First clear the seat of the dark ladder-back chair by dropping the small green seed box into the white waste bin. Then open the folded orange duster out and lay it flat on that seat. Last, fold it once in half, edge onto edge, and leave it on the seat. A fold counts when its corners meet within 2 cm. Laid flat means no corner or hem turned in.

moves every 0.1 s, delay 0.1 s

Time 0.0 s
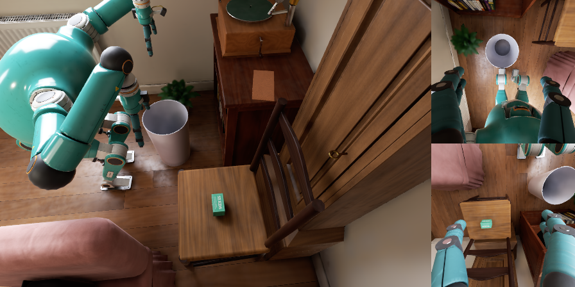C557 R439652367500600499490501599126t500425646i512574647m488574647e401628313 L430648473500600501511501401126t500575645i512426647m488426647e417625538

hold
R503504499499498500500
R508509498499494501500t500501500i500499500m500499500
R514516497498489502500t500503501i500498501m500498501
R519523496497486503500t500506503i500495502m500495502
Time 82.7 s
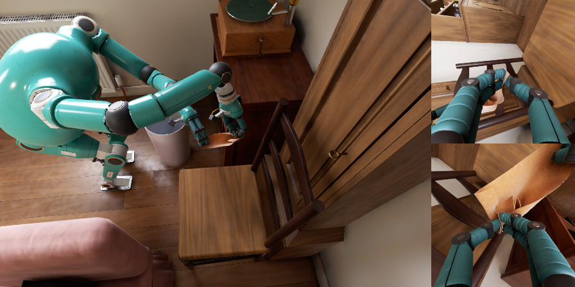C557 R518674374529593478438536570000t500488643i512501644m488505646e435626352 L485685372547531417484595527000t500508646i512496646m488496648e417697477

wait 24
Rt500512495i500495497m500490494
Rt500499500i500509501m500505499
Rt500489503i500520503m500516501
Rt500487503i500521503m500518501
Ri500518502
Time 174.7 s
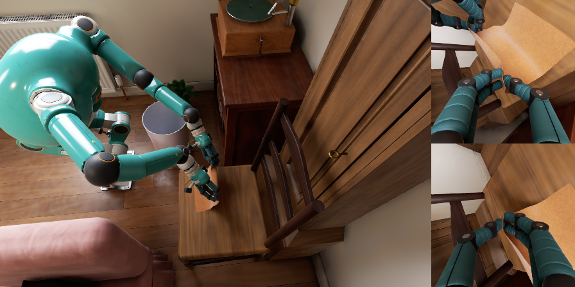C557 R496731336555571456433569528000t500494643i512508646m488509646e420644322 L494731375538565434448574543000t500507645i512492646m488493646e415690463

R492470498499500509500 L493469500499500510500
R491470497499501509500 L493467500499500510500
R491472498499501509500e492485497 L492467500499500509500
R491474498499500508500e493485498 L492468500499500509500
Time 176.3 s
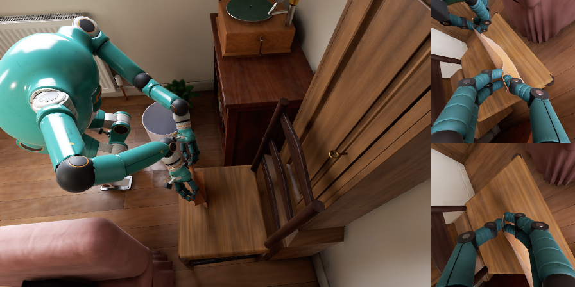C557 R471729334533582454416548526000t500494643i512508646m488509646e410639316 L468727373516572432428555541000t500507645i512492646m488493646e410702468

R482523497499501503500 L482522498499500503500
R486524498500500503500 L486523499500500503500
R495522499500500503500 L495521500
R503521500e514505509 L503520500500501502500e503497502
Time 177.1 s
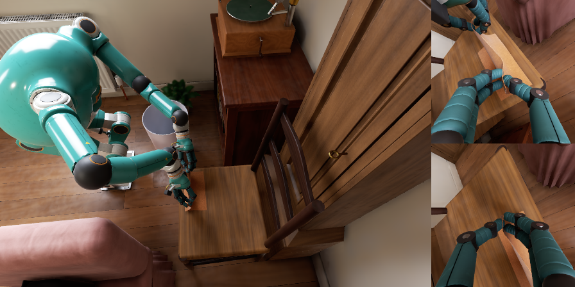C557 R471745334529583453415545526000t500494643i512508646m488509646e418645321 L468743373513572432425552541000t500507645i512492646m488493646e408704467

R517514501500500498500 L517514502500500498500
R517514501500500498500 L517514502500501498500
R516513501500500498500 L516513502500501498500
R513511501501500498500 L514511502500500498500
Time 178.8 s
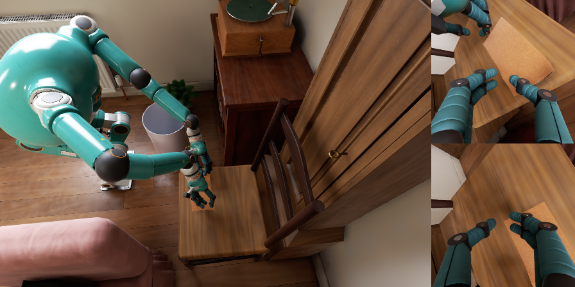C557 R489748334534582454417549527025t500478646i512520647m488521647e425649328 L486745372525570433435563542023t500520645i512481647m488481647e414684456

R503478500500500498500t500494500i500506500m500506500 L503479502501500497500t500506500i500494500m500494500e502520520
R500473499500500498500t500491500i500510500m500510500 L501473502501500496500t500510500i500490500m500490500e503517521
R495469499500500497500t500495500i500505500m500505500 L496470505500500496500t500504500i500496500m500496500
R485469498500500497500t500487500i500513500m500513500 L488470509500499497500t500512500i500488500m500487500
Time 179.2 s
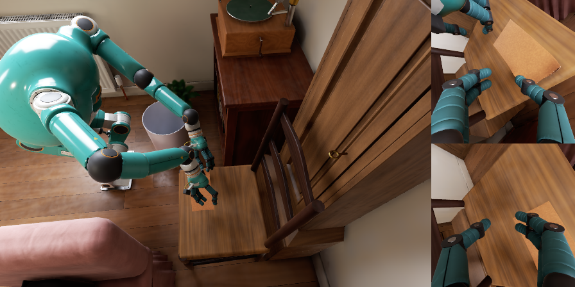C557 R489737334537581454419552527048t500467646i512532647m488532647e421644324 L486734373528569433439566543046t500532646i512469647m488470647e415693465

R477470495500500496500t500497500i500504500m500503500 L480470512500499497500t500503500i500497500m500496500
R468470494501500495500t500491500i500510500m500510500 L472469515500500497500t500510500i500490500m500490500
R462470493501500495500t500497500i500504500m500504500 L467469518500500497500t500503500i500496500m500497500
R461470493500500495500t500488500i500512500m500512500 L465469519500500496500t500511500i500488500m500489500
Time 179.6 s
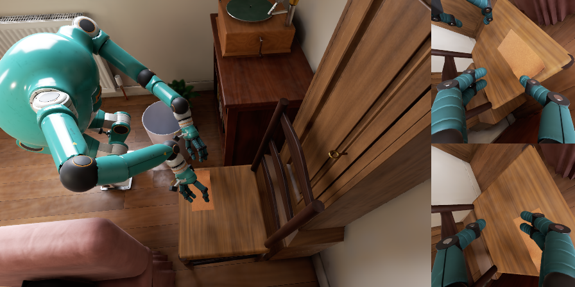C557 R476724332542579455423557527065t500458646i512540647m488540647e406638313 L474722380531568434441569543063t500540646i512461647m488461647e413703478

R464472493500500496500t500496500i500504500m500504500 L468471517500500497500t500503500i500496500m500496500
R471479495500500497500t500490500i500510500m500511500 L475477513500501498500t500511500i500489500m500489500
R481486496500500498500t500493500i500507500 L484485508500501498500t500509500i500491500m500491500
R491494498 L492493504
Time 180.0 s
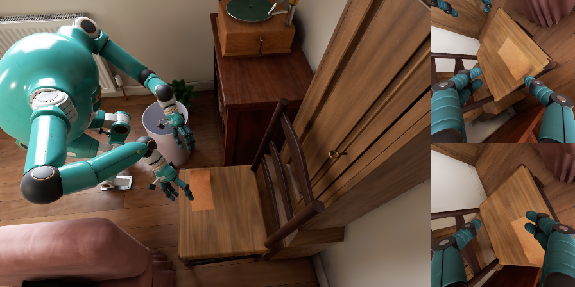C557 R463714330546576455426561527083t500449646i512550647m488550647e391636307 L463712386534567434444571543081t500550646i512451647m488451647e411708484

Li500496499
L500499499m500498499
hold
R500500500 Li500499500
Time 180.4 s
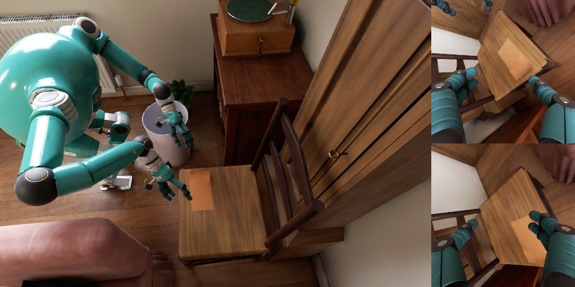C557 R463714330546576455426561527089t500446646i512552647m488553647e391636306 L462711386534567434444571543089t500553646i512448646m488447647e411708484

L500500500
hold
hold
hold
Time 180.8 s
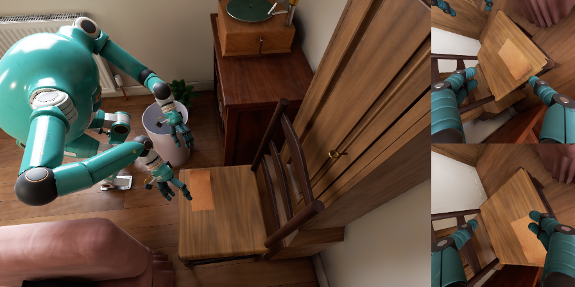C557 R463714330546576455426561527089t500446646i512552647m488553647e391636306 L462711386534567434444571543090t500554646i512447647m488447646e411708484

hold
hold
hold
hold
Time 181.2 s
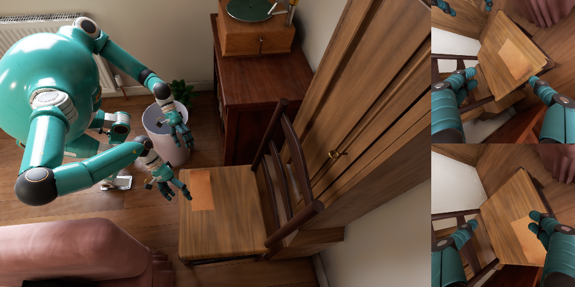C557 R463714330546576455426561527089t500446646i512552647m488553647e391636306 L462711386534567434444571543090t500554646i512447647m488447646e411708484

done
